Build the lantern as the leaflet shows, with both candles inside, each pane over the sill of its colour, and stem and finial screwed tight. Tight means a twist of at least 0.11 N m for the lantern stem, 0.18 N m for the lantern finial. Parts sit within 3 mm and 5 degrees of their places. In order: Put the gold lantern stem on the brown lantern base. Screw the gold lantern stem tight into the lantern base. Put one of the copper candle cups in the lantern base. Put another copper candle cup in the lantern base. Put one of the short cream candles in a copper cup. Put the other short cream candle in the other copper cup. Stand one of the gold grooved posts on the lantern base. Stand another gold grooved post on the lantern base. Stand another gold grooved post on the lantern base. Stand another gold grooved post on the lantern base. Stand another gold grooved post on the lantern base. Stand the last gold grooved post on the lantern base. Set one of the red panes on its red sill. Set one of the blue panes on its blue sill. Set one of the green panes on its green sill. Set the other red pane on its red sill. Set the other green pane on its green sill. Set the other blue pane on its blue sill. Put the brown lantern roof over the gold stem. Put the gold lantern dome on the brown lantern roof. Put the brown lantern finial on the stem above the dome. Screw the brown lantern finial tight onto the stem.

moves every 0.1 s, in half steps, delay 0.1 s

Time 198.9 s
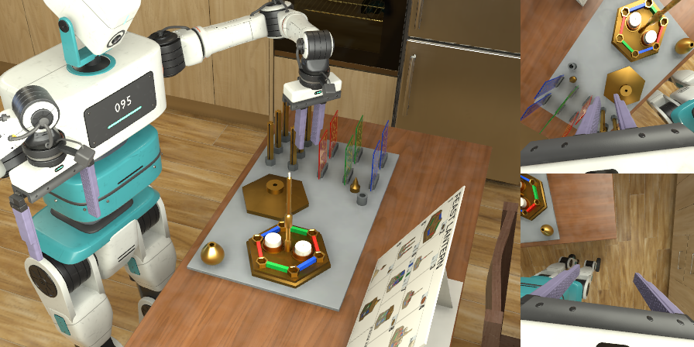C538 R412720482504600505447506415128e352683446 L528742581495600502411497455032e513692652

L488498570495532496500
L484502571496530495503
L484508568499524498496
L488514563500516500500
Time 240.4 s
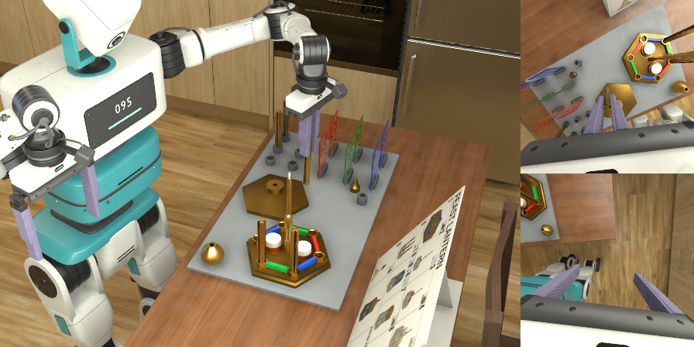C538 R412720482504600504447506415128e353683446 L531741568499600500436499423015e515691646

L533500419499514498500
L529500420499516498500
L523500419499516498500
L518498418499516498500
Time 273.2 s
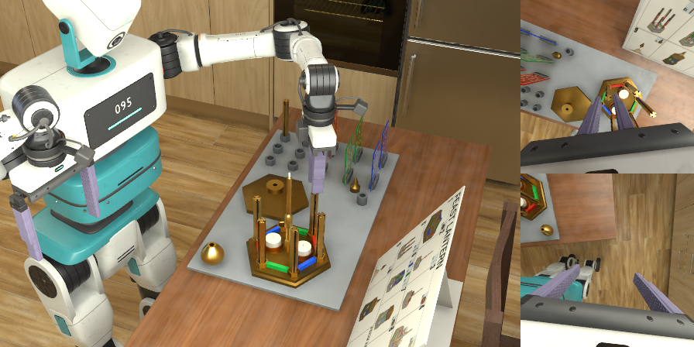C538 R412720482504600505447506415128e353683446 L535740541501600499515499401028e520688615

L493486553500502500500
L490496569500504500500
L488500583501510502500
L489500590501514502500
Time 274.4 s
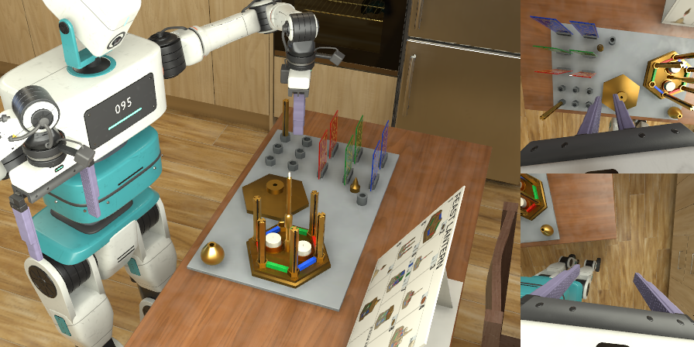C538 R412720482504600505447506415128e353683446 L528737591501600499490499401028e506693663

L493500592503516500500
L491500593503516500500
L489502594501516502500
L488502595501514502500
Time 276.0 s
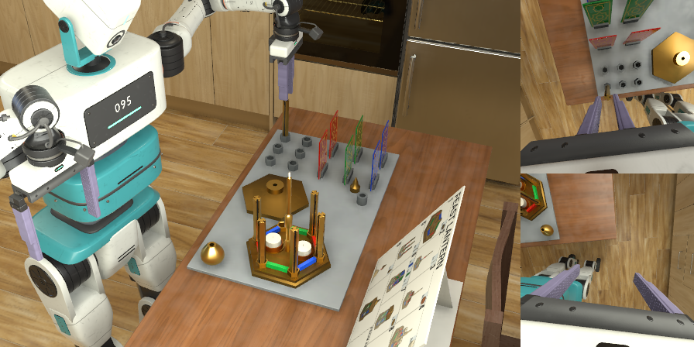C538 R412720482504600504447506415128e353683446 L521746644501600499465499406028e461696693

L500500500
hold
hold
L502508499
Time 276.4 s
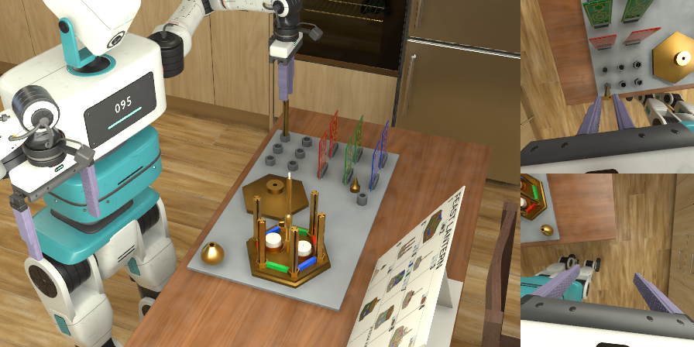C538 R412720482504600504447506415128e353683446 L521746644501600499465499406028e460695693

L502518499
L502528499
L500536497
L499538498
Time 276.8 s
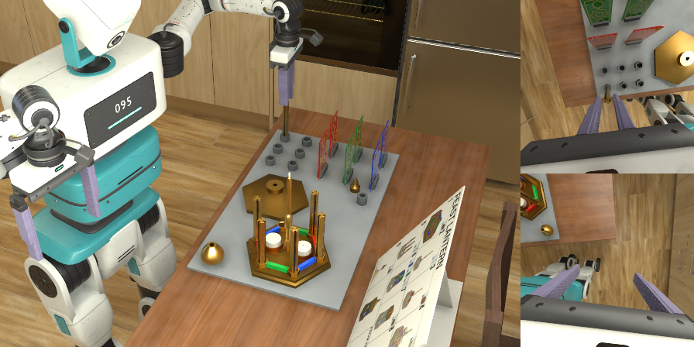C538 R412720482504600504447506415128e353683446 L521751644501600499465499406028e460694693

L498536501
L498528501
L499518498
L500508500
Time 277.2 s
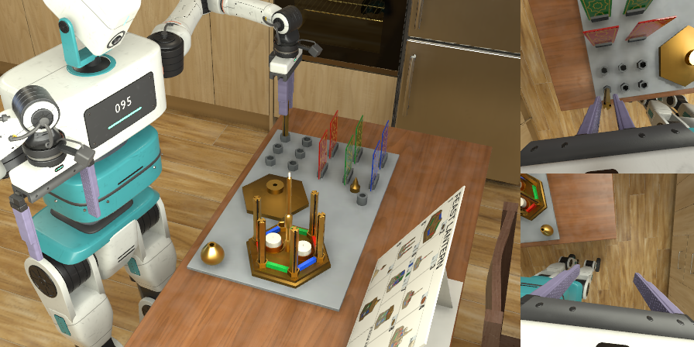C538 R412720482504600505447506415128e353683446 L521758644501600499465499406028e459694693

hold
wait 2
L500500500500500500472
hold
hold
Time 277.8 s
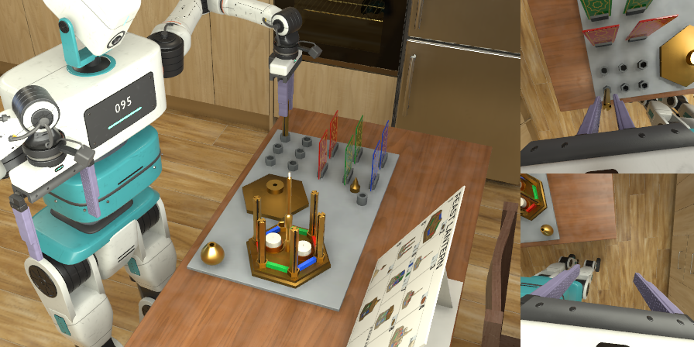C538 R412720482504600505447506415128e353683446 L521759644501600499465499406028e458694693

hold
hold
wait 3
L500492500
L500482500
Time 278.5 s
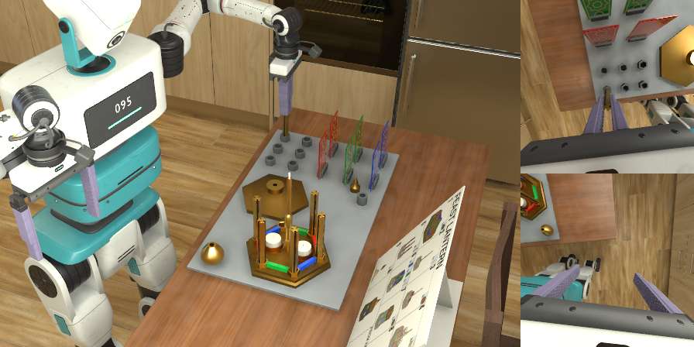C538 R412720482504600504447506415128e353683446 L521759644501600499465499406015e458694694

L502466499
L502452499e510508497
L499444496
L498444491
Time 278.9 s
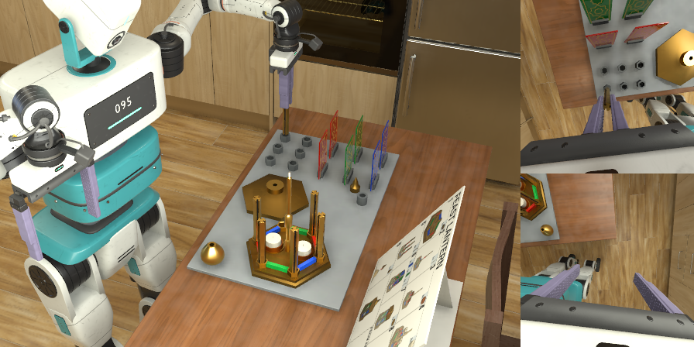C538 R412720482504600504447506415128e353684446 L521753644501600499465499406015e459694693

L497456480e521484494
L497472464501502502500e527474492
L494486444501510502500
L492494428498514501500
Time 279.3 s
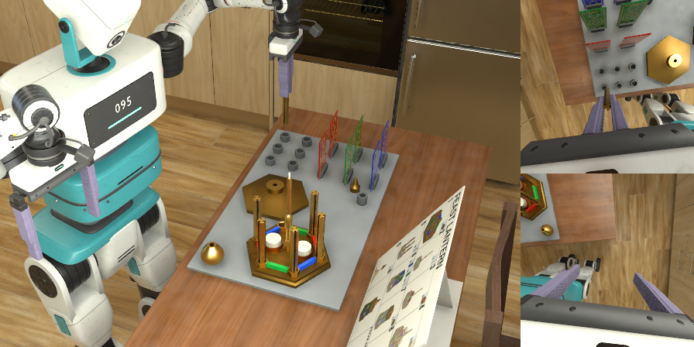C538 R412720482504600504447506415128e353683446 L521742639501600499465500406015e464692692

L492498421497516500500
L490500419500516500500
L490500419500516500500
L491500416498518501500
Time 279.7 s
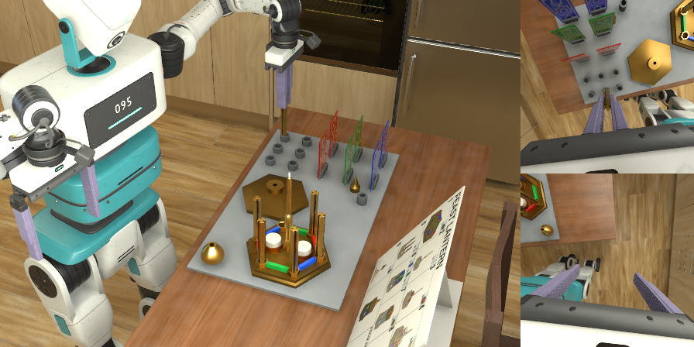C538 R412720482504600504447506415128e353683446 L519741625500600499456499410015e477693687

L490500415498518501500
L488500413498516501500
L491500413500516500500
L495500415500518500500
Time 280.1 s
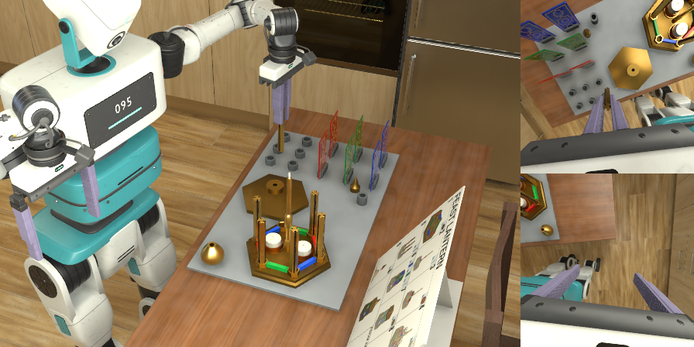C538 R412720482504600504447506415128e353683446 L515741603500600499443499418015e494697676

L498500413497518500500
L500500412497516500500e556504422
Re500502500 L500500412500516500500e547484423
Re500502500 L500500414500518500500e539474427
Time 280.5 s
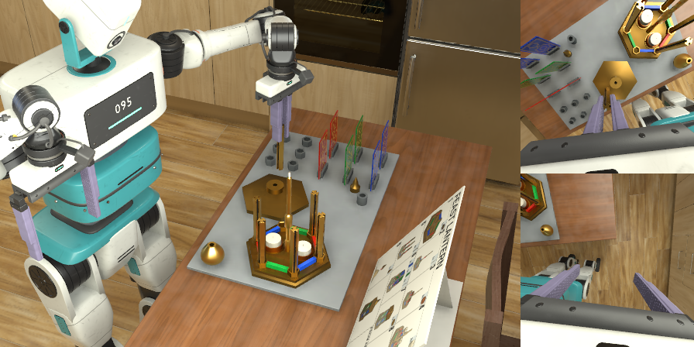C538 R412720482504600504447506415128e353683446 L514741584499600499433499426015e509701658

L500500414497518500500e531472428
L500502414497516500500e527476426
L501502416499510498500e522478427
L502500420e515474428
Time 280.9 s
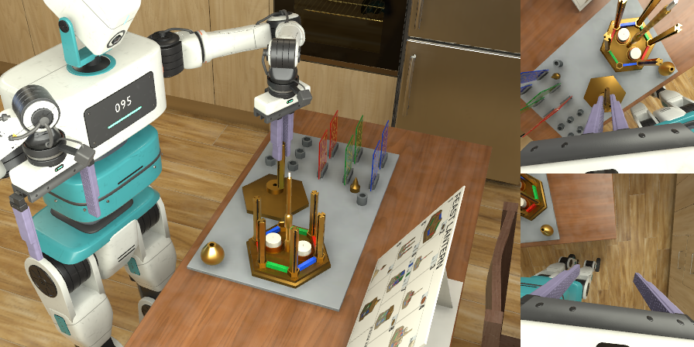C538 R412720482504600504447506415128e353683446 L514741564499600499424499435015e517695640

L502498428497502500500
L502500440
L501508456
L501518469
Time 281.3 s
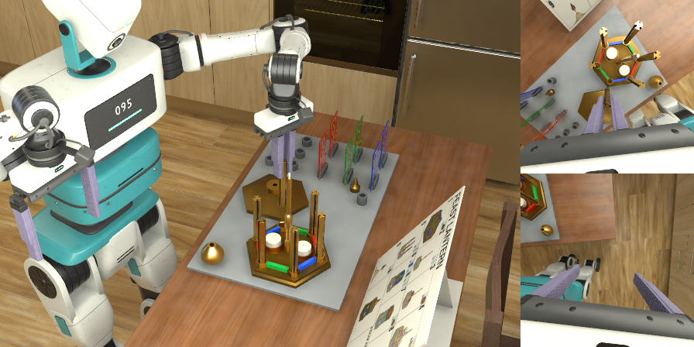C538 R412720482504600504447506415128e353684446 L514741548499600499422499437015e520692626

L499528483
L498534494
L499528498500500500500
L500518500
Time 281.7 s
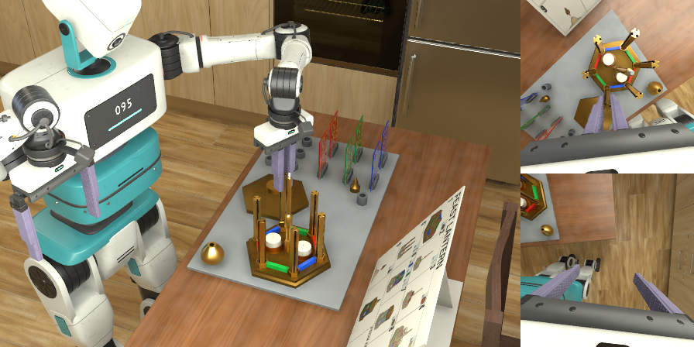C538 R412720482504600504447506415128e353684446 L514746544499600499422499437015e520694622

L500508500
hold
hold
L500500500
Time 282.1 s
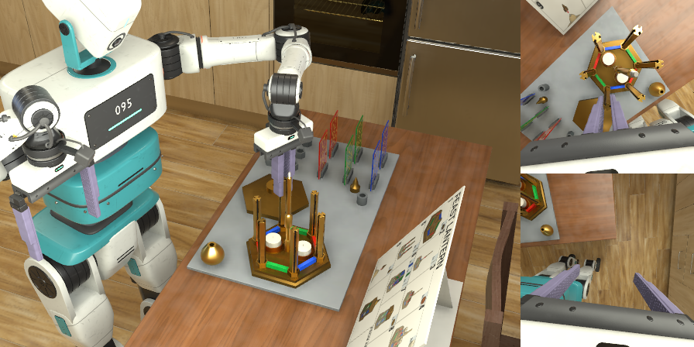C538 R412720482504600504447506415128e353684446 L514750544499600499422499437015e520695622

L500502500
L501504502
L501506502
L500506500
L500506500
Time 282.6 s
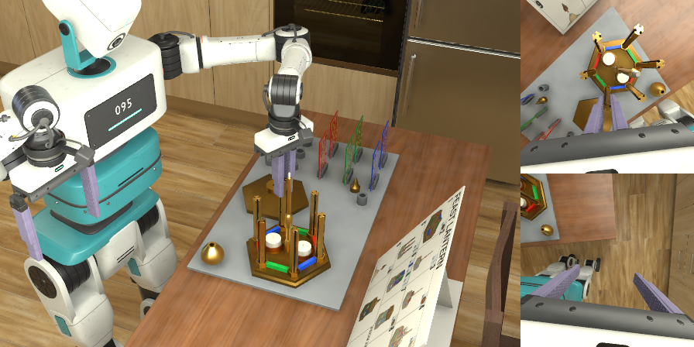C538 R412720482504600505447506415128e353684446 L514750544499600499422499437015e520695622

L500506500
L500506500
L500506500
L500506500
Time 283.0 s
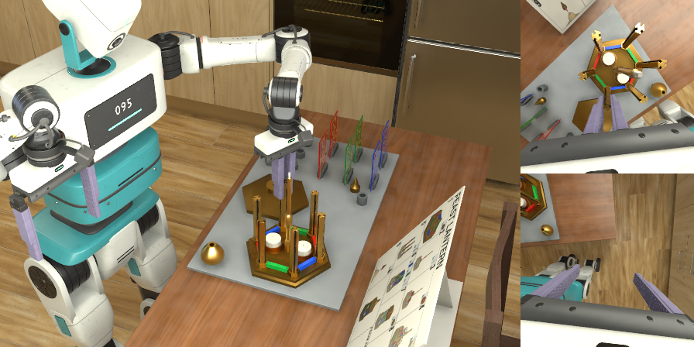C538 R412720482504600505447506415128e353684446 L514752544499600499422499437015e520696623

L500508500
L500508500
L500506500
L500506500
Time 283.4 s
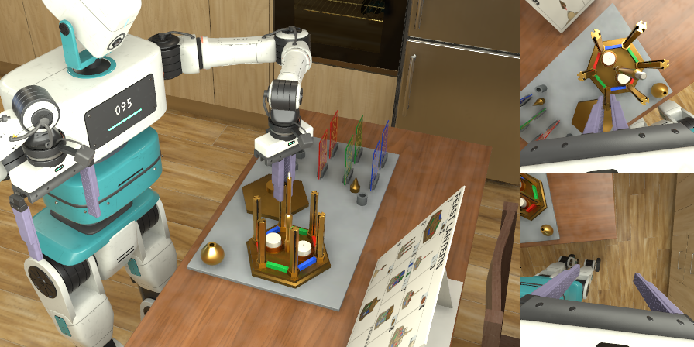C538 R412720482504600504447506415128e353684446 L514753544499600499422499437015e520697623

L500506500
L500506500
L500508500
L500500500
hold
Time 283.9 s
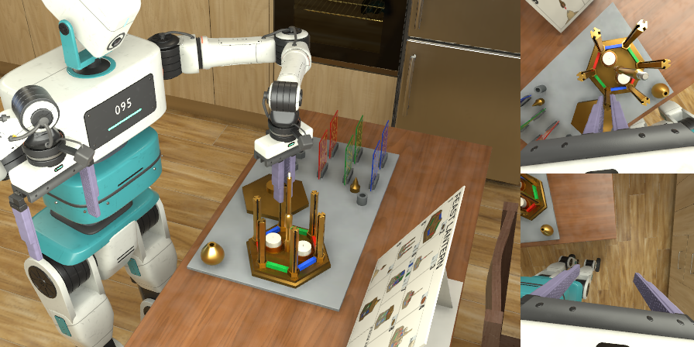C538 R412720482504600504447506415128e353684446 L514754544500600499422499437015e521697623

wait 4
L500500500500500500514
L500500500500500500513
hold
hold
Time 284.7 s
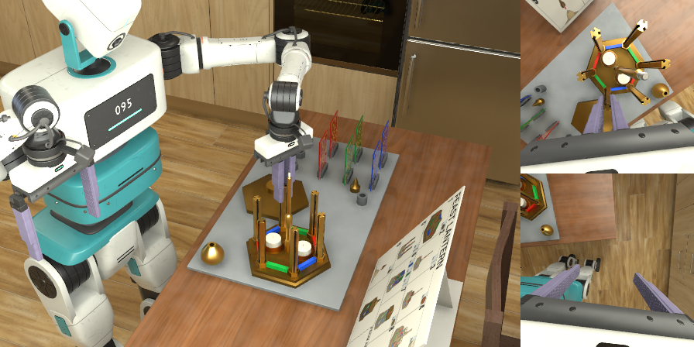C538 R412720482504600505447506415128e353684446 L514754544500600499422499437015e520697623

hold
hold
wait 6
L500492500
L500482500
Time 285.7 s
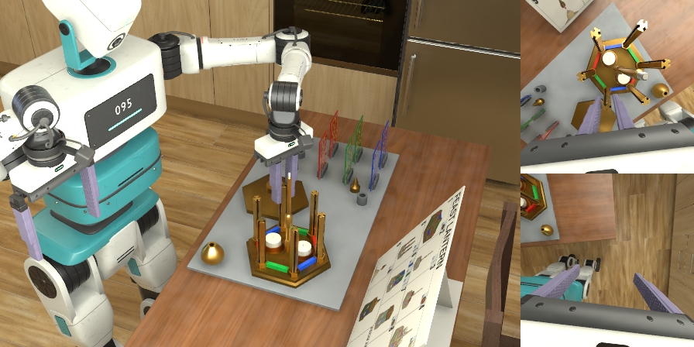C538 R412720482504600504447506415128e353684446 L514754544499600499422499437028e520697623

L500464500
L500450500
L501446502
L504450505
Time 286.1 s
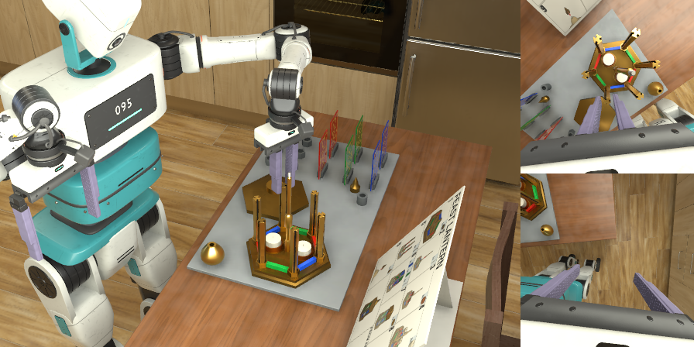C538 R412720482504600504447506415128e353684446 L514745544500600499422499437028e520694622

L509462518500502500500e495472514
L516478533500506500500e494472535
L521490547500518500500
L524500554500530500500
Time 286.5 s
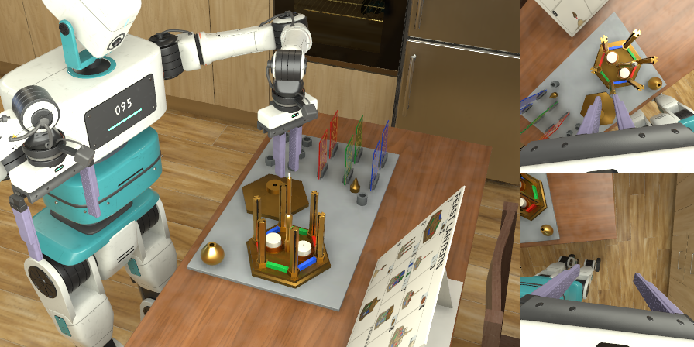C538 R412720482504600505447506415128e353684446 L516738549500600498420499440028e520689626

L528504559501534502500
L528502559501534502490
L525502559500534500500
L525504559502534499500
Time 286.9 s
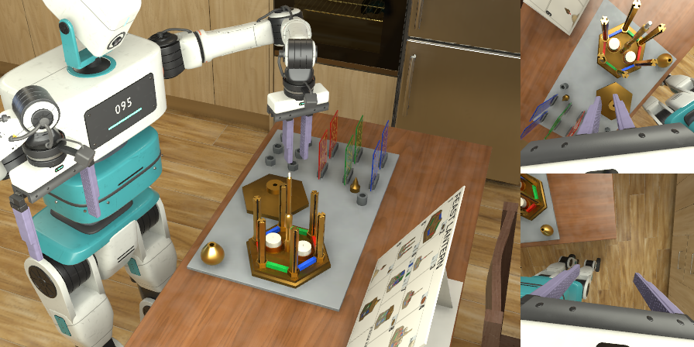C538 R412720482504600505447506415128e353684446 L521738562499600499407498463028e518691638

L528504559502534499500
L529504561500534500500
L528502562500532500500
L528500562500532500500
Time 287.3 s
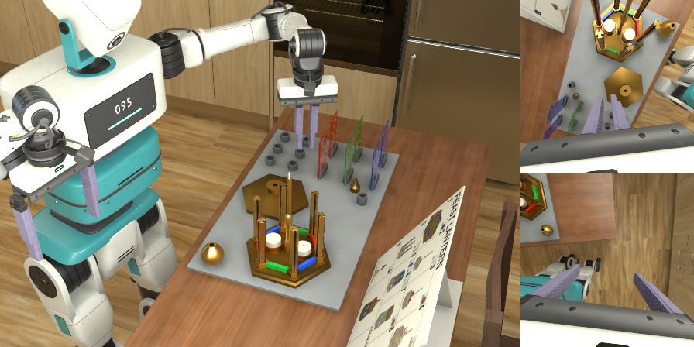C538 R412720482504600505447506415128e353684446 L526739576499600499401499488018e514693650

L526500560500534500500
L528500562502534499500
L529500561502534499500
L528502559501534502500
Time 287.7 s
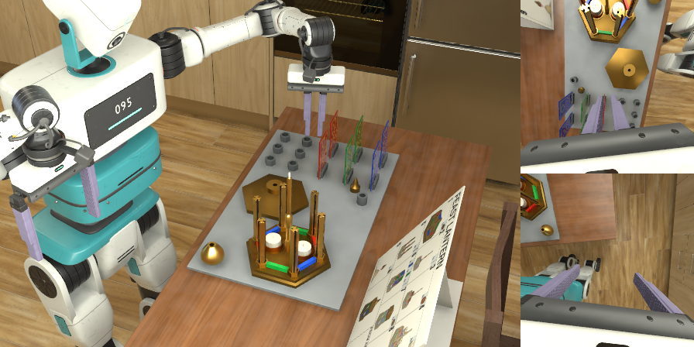C538 R412720482504600505447506415128e353684446 L531739590499600499401499514018e508695660

L527504558501530502500
L526506556502524499500
L520514545502514499500
L513526530
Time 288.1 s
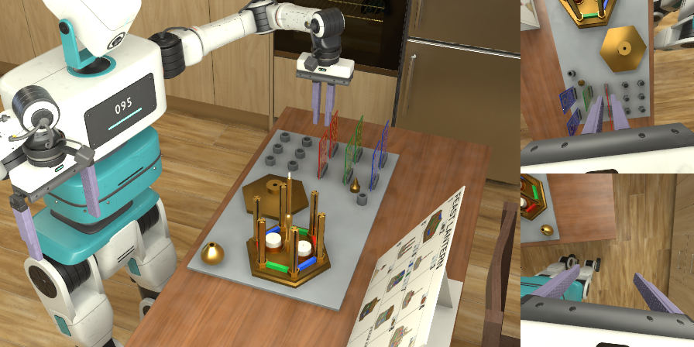C538 R412720482504600505447506415128e353684446 L536740603498600499406499534018e503696667

L507536515
L502540506
L501532502
L500520500
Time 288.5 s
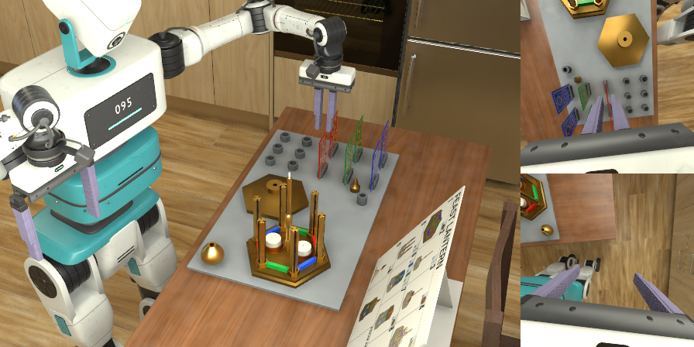C538 R412720482504600505447506415128e353684446 L537748606498600500406498534018e500697670

hold
L500502500
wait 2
L503506498
L503512498
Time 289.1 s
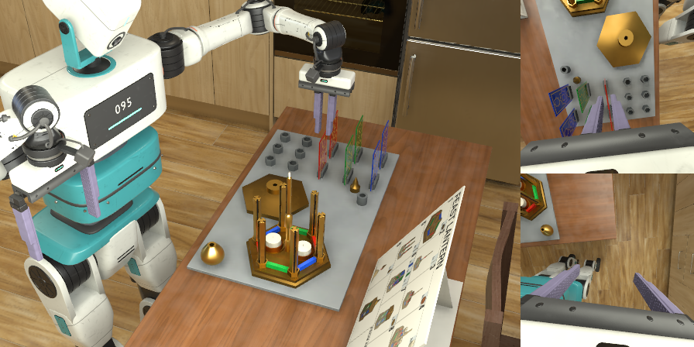C538 R412720482504600504447506415128e353684446 L537750606498600500406498534018e500698670

L503520498
L502528499
L500530500
L500526500
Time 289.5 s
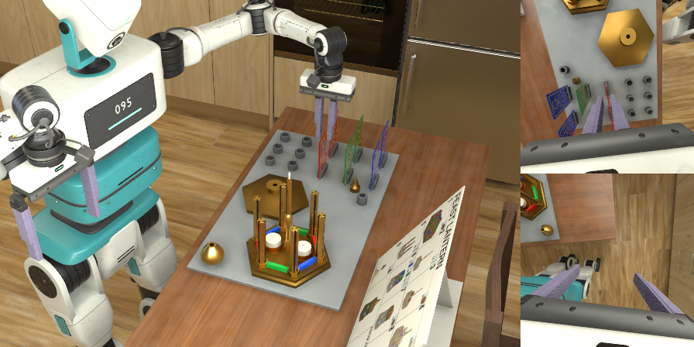C538 R412720482504600504447506415128e353684446 L538754606498600500406498534018e500698670

L500520500
L500514500
hold
L500502500
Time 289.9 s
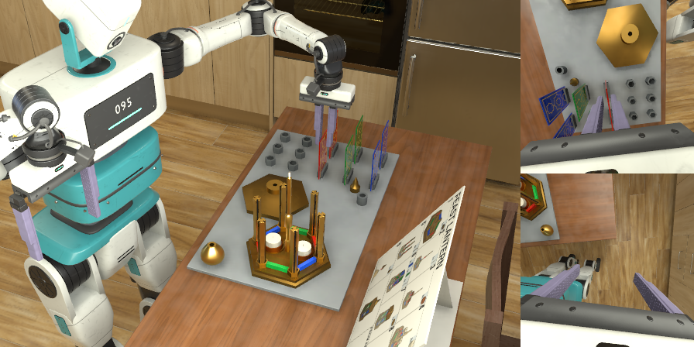C538 R412720482504600504447506415128e353684446 L538759606498600500406498534018e500699670

hold
hold
L500500500500500500494
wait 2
L500500500500500500496
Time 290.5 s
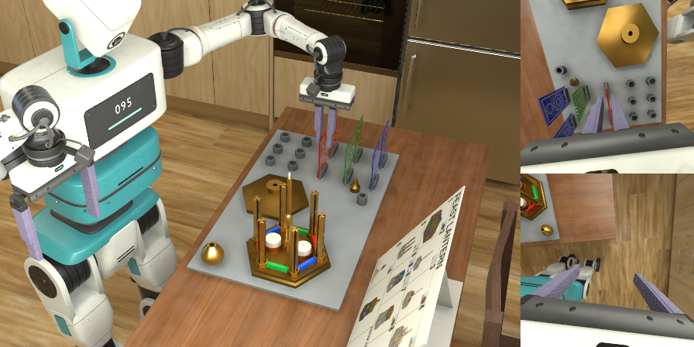C538 R412720482504600504447506415128e353684446 L538759606498600500406498534017e500699671

hold
L500500500500500500497
hold
hold
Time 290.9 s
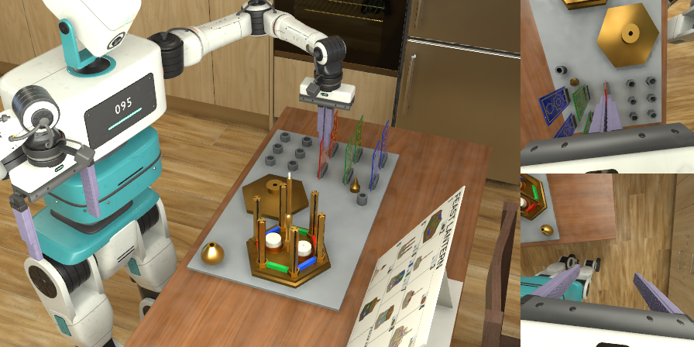C538 R412720482504600504447506415128e353684446 L538759606498600500406499534002e500699671

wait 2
L500492500
L500480500
L500464500
L498448501
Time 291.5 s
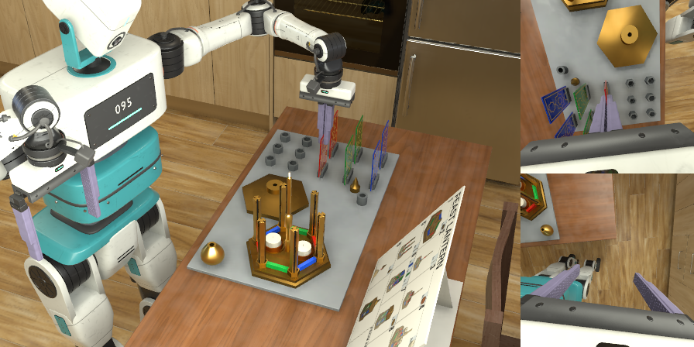C538 R412720482504600504447506415128e353684446 L538756606498600500406498534002e500699670

L498434501
L500426500
L499426498
L498426497500498500500e511480484
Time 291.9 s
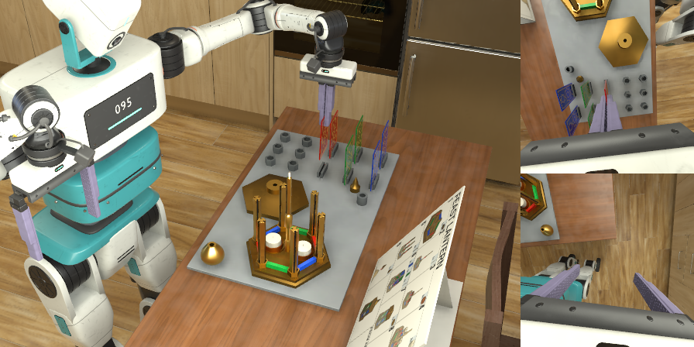C538 R412720482504600504447506415128e353684446 L538741606498600500406499534002e501697669

L498430484500494500500
L497434470500490500500
L497444457500490500500e523464462
L495452451500490500500e519454463
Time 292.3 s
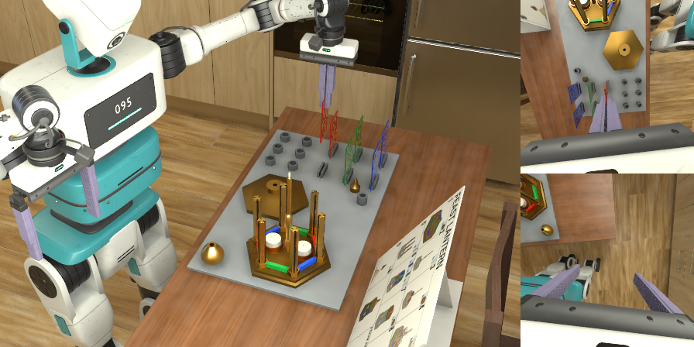C538 R412720482504600504447506415128e353684446 L537726601498600499404499529002e505693663

L493460455500492500500
L493470462500494500500e511470471
L498480474500494500500
L498488484
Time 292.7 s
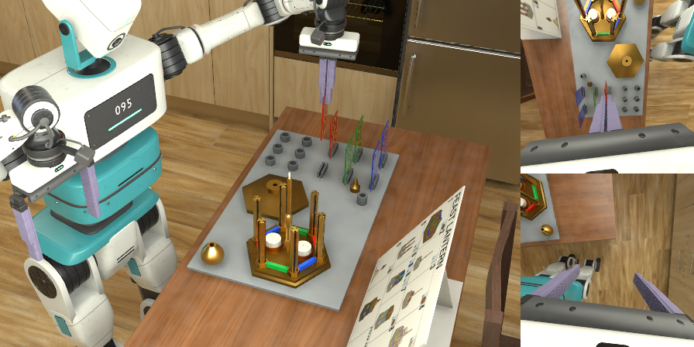C538 R412720482504600504447506415128e353684446 L536718592498600500403499524002e509684656

hold
hold
L500500500
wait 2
L498500491500498500500
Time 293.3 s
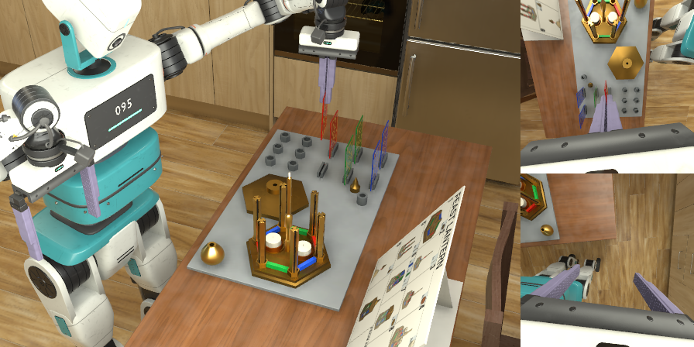C538 R412720482504600504447506415128e353684446 L536717590498600500403498523002e510683654

L497500480500496500500e501484492
L496498462500492500500e503472480
L494496446500488500500e505466471
L494498434499486498500
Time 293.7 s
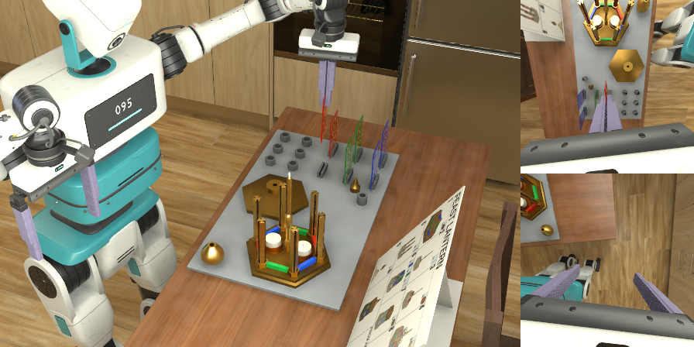C538 R412720482504600504447506415128e353684446 L536717586498600500402498519002e510680652

L493500425499484498500
L492502421500484500500
L492500418500484500500e511478436
L490500419497482500500
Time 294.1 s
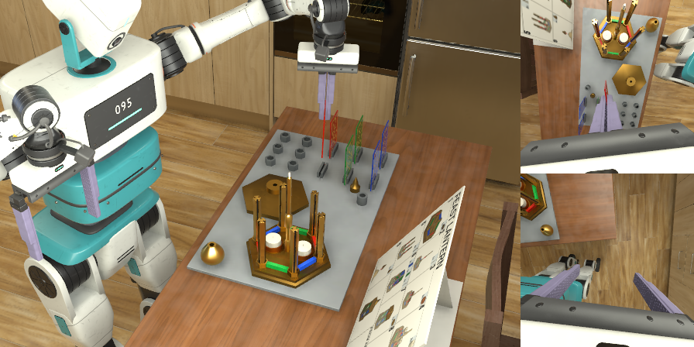C538 R412720482504600504447506415128e353684446 L534717570499600500400499508002e513674640

L488500423497482500500
L488500423499484498500
L489500420500484500500
L488500419500484500500
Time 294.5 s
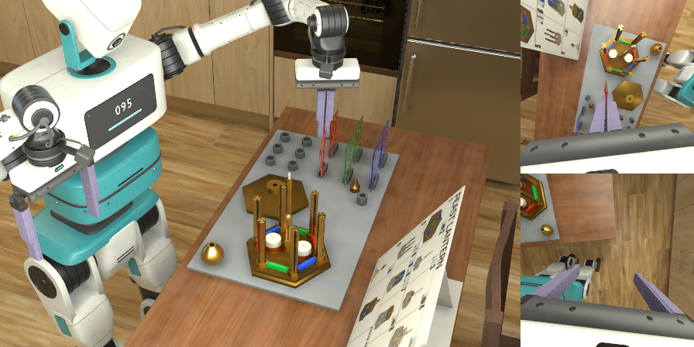C538 R412720482504600504447506415128e353684446 L533717552499600499400499495002e515671625

L490500422499486498500
L492498431499492498500
L493498442
L495508458
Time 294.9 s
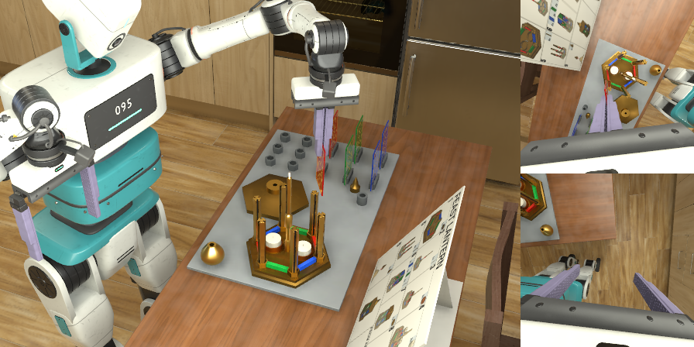C538 R412720482504600504447506415128e353684446 L531717535499600500401499485002e514669609

L498516474
L499518488e499500496
L499514496
hold
